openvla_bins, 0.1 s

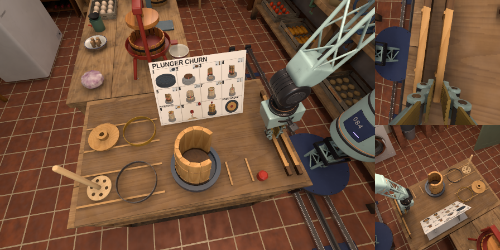R 388 40 804, 27 45 85, -95 28 16, 15. Camera 1593, -2 -51 -86

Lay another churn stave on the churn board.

128 128 128 128 128 128 43
